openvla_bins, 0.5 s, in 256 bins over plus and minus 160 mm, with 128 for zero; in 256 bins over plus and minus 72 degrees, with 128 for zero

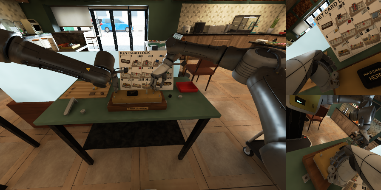R 99 -50 624, 1 79 62, -88 30 -36, 31, tips 15 27 134, 26 74 136, 6 73 135, -12 46 62. L -173 -42 613, -1 79 62, 24 60 -76, 32, tips 14 -25 134, 25 -73 136, 7 -73 135, -11 -45 63. Base. Camera 444, 0 -79 -62

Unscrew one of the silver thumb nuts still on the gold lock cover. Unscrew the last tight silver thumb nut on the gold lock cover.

128 128 128 128 195 180 83 128 128 128 129 127 128 129 127 128 128 126 133 127 128 127 127 194 180 82 128 125 128 128 128 128 128 128 128 128 130 132 128 128 128
